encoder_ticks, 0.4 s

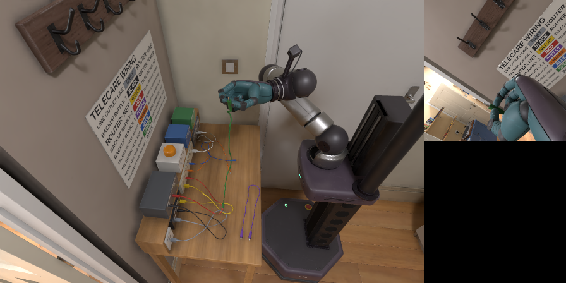R joints 40 66 143 115 58 -76 -29, 441 228 1477, 45 89 1, 89 -45 0, 0, tips 17 36 106, 19 55 109, 7 45 63, -10 43 56, -22 42 51. Torso joints 731. Base. Camera 394 685 1845, 14 -67 -73, -99 -13 -6
2509,2795,3672,3356,2707,1183,1716,0,17,36,106,19,55,109,7,45,63,-10,43,56,-22,42,51,731,0,0,2048

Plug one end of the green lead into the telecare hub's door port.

2509,2794,3672,3356,2707,1183,1715,0,17,42,104,19,49,105,7,45,63,-10,43,55,-21,41,51,731,0,0,2048
